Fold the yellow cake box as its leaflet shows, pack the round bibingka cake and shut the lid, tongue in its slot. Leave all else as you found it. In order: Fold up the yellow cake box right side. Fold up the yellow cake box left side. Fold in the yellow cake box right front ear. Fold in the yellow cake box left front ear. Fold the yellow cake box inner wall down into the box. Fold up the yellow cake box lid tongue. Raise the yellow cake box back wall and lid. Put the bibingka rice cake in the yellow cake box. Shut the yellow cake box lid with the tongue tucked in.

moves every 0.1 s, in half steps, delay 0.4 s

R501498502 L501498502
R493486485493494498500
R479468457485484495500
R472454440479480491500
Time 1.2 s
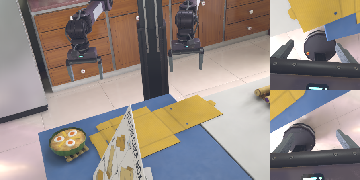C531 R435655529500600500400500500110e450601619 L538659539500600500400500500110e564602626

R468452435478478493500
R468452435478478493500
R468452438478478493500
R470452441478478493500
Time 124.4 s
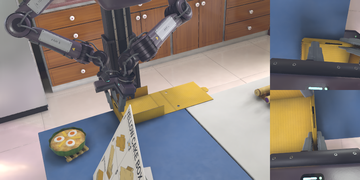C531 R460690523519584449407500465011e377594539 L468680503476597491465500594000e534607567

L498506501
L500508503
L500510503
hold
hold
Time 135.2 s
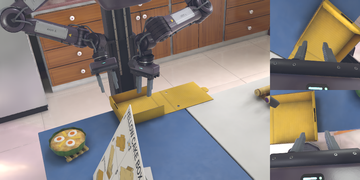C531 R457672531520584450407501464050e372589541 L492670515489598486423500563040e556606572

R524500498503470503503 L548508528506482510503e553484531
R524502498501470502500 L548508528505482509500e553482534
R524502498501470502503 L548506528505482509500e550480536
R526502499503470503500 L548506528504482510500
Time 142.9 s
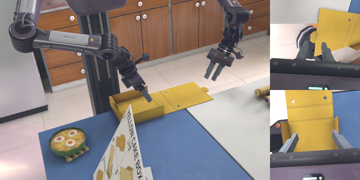C531 R493676523539591515535500407089e395593503 L566682554453587482419450469034e572578623

R526498512 L526498512 B500484500
R526498509 L525498510 B499485500
R526498512 L525498510 B499485500
R525498513e531496502 L525498513 B500486500
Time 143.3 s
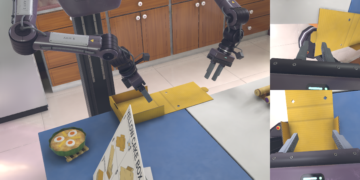C531 R494676523539591515536500407089e395594502 L566682554453587482419450469034e566578619

R522498510 L522498513 B500487500
R522498507 L521498509 B499487500
R521498509 L521498509 B499488500
R518498511 L516496510 B500489500
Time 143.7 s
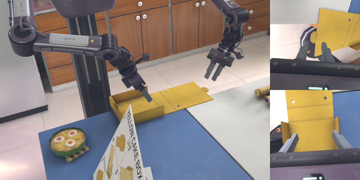C531 R494676523539591515535500406089e394595500 L566682554453587482419450469034e559579615

R516498510 L515496508 B500489500
R517498507 L515500508 B500490500
R514498507 L514498507 B500491500
R511498506 L512496508 B500492500
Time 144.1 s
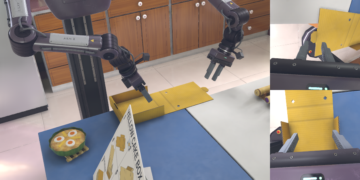C531 R494676523539591515536500407089e395595499 L567682554453587482419450469034e554580611

R511498506 L509498508 B499493500
R508498506 L507498505 B499495500
R507500505 L504498505 B500496500
R505498503 L504498505 B500496500
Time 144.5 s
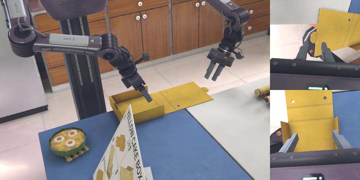C531 R494676522539591515535500406089e395595499 L566682554453587482419450469034e550581607

R503498503
R498498501 L498496501 B500498500
hold
hold
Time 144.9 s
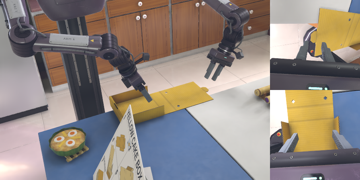C531 R494676523539591515535500406089e395595499 L566682555453587482419450469034e547581604

hold
hold
R498512501 L494506502498500504500
R500528500 L491514502498500507500
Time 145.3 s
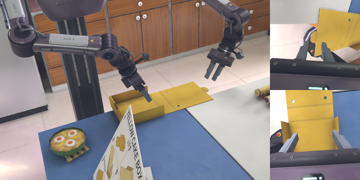C531 R493676523539591515535500407089e394595499 L566682554453587482419450469034e546581603

R500534500 L491518502497500508500e488520447
R500532500 L491518502497500508500
R500530503 L487520503497498508500e478528432
R500528503 L492516499497500508500
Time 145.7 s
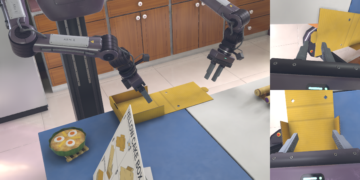C531 R494678523539591515535500406089e394596499 L566683554451585482420448469034e546582601

R498526501499500498500 L496514498497500505500
R497524503 L495510497497500505500
R498520501 L484512503498500504500
R498516501 L480512501
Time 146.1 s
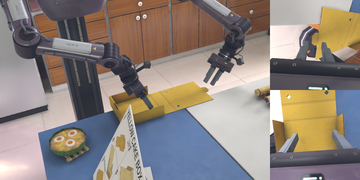C531 R494685523539591515536500407089e396598502 L565689555446581479424442470034e543587589

R498512501 L479512500500500500500
R497508500 L479510497
R497506500 L482508497
R496504501 L485504497
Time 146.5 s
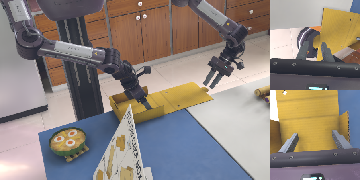C531 R494691523539591515536500407089e397600504 L564692554442579478426438472034e540591583

R497506503 L487502498
R497508503 L489502499
hold
hold
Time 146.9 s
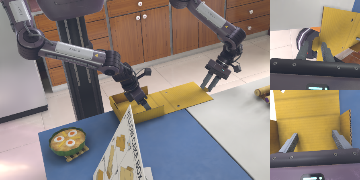C531 R495692523539591515536500407089e397601505 L561694553442579478426438472034e538592582

hold
L496498501
hold
Le507496508
Le512490516
Le512488516
